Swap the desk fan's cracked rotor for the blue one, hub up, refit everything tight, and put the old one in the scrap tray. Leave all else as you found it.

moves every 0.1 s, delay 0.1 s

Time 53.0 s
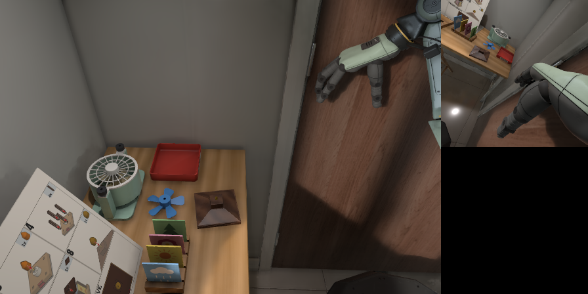C541 R580612425500600499403501524115t519487648i527625649m505626650r484626645e625613362

hold
R499499496
R497499490
R495499483
R493498477
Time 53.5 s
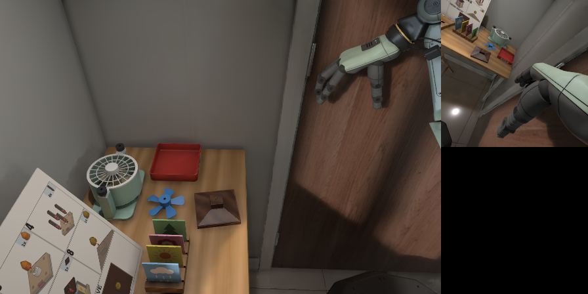C541 R579612422500600499403501524115t519487648i527625649m505626650r484626645e626613361

R491497473
R489498471
R484498471
R478498472
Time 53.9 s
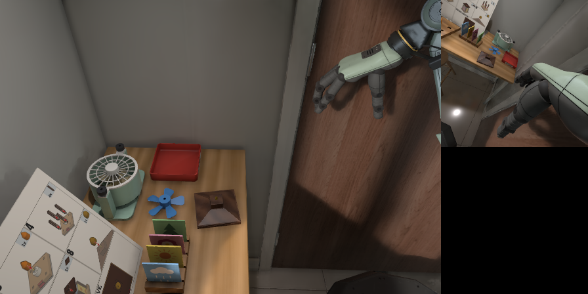C541 R574611410500600499403501524115t519487648i527625649m505626650r484626645e627614353

R471498476
R464499480
R460499484
R458498488
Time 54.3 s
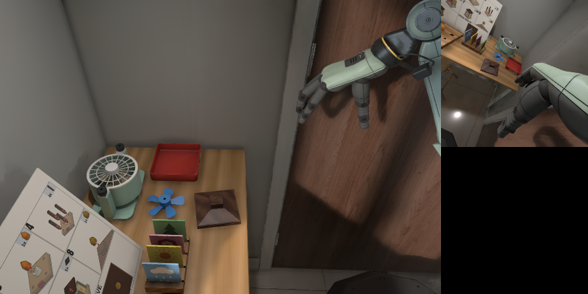C541 R561610399501600499403501524115t519487648i527625649m505626650r484626645e627614350

R456498491
R456499493
R458500495
R461500496
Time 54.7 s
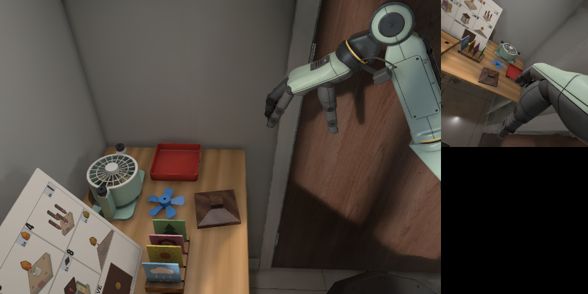C541 R542610395501600499403502523115t519487648i527625649m505626650r484626645e619614355

R463499495
R465498494
R468499494
R472501496
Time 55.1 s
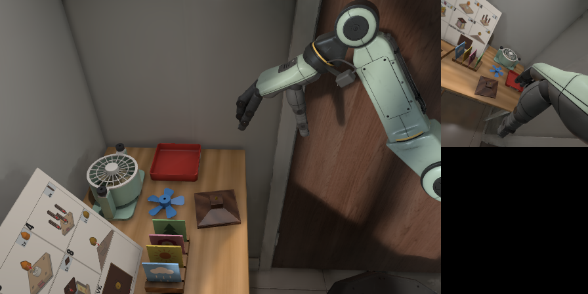C541 R526610393501600499403501524115t519487648i527625649m505626650r484626645e609612359

R477501498
R482500498
R489500498
hold
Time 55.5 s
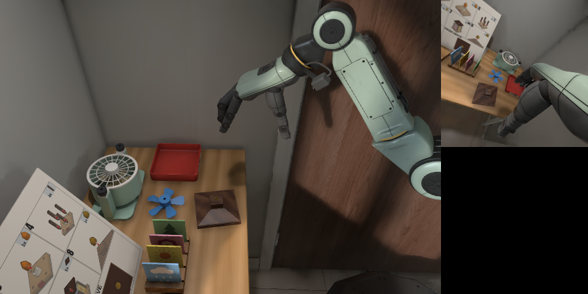C541 R516610391501600499403501523115t519487648i527625649m505626650r484626645e603610360

R499500501
R500500501
hold
Rm500498500
Ri497500500m500477498r500488501
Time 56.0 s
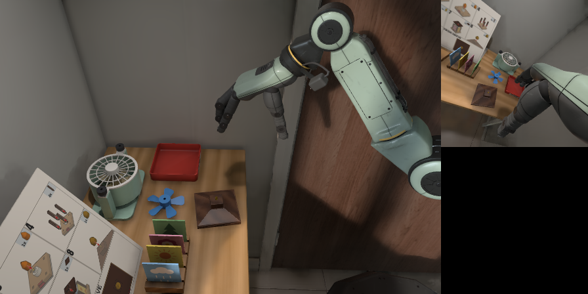C541 R515610391500600499403501523115t519487648i527625649m505626650r484626645e602610360

Ri495500500m501448482r500451492
Ri493500499m502436455r501430465
Rm502455450r503441438
Rm502481465r502473446
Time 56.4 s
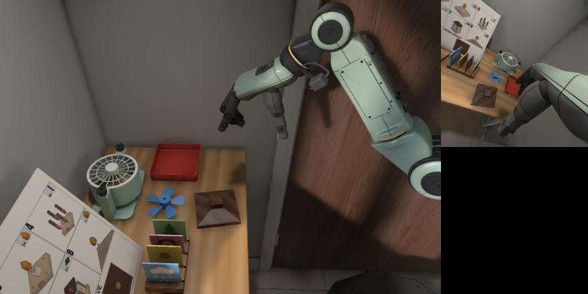C541 R516610391500600499403500523091t519487648i522623649m506572629r485575635e602610360

Rm501496487r501495471
Rm500498492r501500491
Rm500499494
Rm500500496r500500499 B504500504
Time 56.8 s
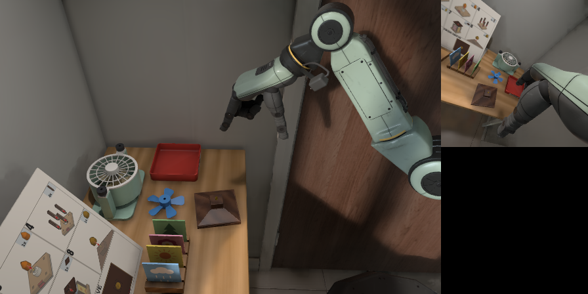C541 R516610391500600499403500524080t520487647i520621650m508553594r486548581e602610360

B515500514
R499501500 B529501526
B541501535
R495503499 B547502539
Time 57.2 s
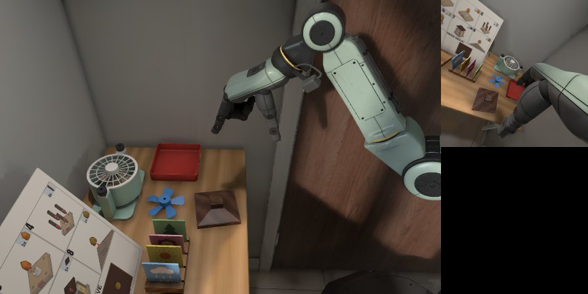C541 R508609387499600499402500519081t520487647i520621650m508553590r486548580e595610360

B547502541
B542501536
B532501527
B519500518
